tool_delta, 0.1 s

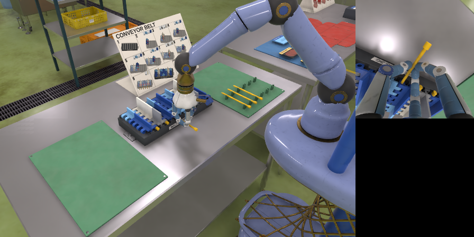R 26 677 827, 0 100 0, -72 0 -69, 5, tips 0 -15 147, 7 5 145, -6 5 146. Base. Camera 725, 0 62 78, 100 0 0

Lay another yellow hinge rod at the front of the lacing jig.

R500500500500500500502t500500500i502501500m499501500 B500500500
